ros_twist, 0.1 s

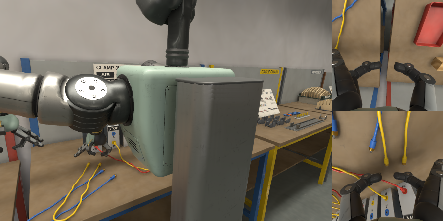R 509 119 65, 25 -10 -96, 55 83 6, 24, tips 0 -22 129, 23 101 130, 0 20 131, -23 101 131. L 470 449 187, 9 -1 -100, 0 100 -1, 25, tips 0 22 129, 23 -102 129, 0 -20 130, -23 -102 129. Base. Camera -389 336 527, 80 -55 -25, -56 -83 4

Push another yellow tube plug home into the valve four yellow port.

right_twist: {linear: {x: -0.001, y: -0.018, z: -0.094}, angular: {x: 0.09, y: -0.07, z: 0.00}}
right_gripper: {position: 0.024}
right_thumb: {thumb_x: 0.000, thumb_y: 0.000, thumb_z: 0.000}
right_index: {index_x: 0.000, index_y: 0.000, index_z: 0.000}
right_middle: {middle_x: 0.000, middle_y: 0.000, middle_z: 0.000}
right_ring: {ring_x: 0.000, ring_y: 0.000, ring_z: 0.000}
left_twist: {linear: {x: 0.000, y: 0.000, z: 0.000}, angular: {x: 0.00, y: 0.00, z: 0.00}}
left_gripper: {position: 0.025}
left_thumb: {thumb_x: 0.000, thumb_y: 0.000, thumb_z: 0.000}
left_index: {index_x: 0.000, index_y: 0.000, index_z: 0.000}
left_middle: {middle_x: 0.000, middle_y: 0.000, middle_z: 0.000}
left_ring: {ring_x: 0.000, ring_y: 0.000, ring_z: 0.000}
cmd_vel: {linear: {x: 0.000, y: 0.000}, angular: {z: 0.00}}
